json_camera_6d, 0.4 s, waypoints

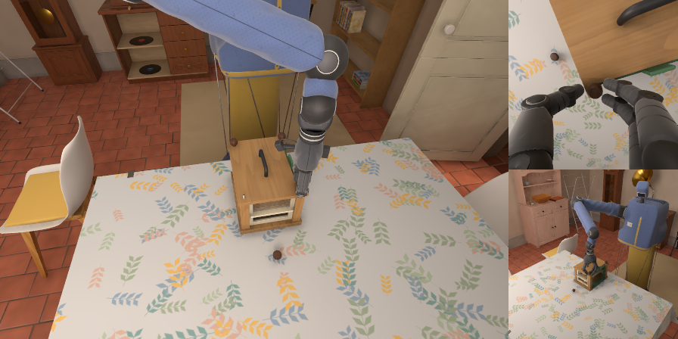R 137 43 760, 0 68 73, 20 -72 67, 32, tips 0 -28 176, 15 26 178, -15 27 177. Base. Camera 785, 0 -68 -73
{"arm": {"position": [0.137, 0.043, 0.760], "rotation": [-0.979, -0.149, 0.141, 0.205, -0.716, 0.667], "gripper": 0.032, "thumb": [0.000, -0.028, 0.176], "index": [0.015, 0.026, 0.178], "middle": [-0.015, 0.027, 0.177]}, "base": [0.000, 0.000, 0.000]}

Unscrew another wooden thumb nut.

{"arm": {"position": [0.135, 0.043, 0.762], "rotation": [-0.532, -0.624, 0.573, 0.847, -0.389, 0.363], "gripper": 0.031, "thumb": [0.000, -0.027, 0.176], "index": [0.015, 0.026, 0.178], "middle": [-0.015, 0.027, 0.177]}, "base": [0.000, 0.000, 0.000]}
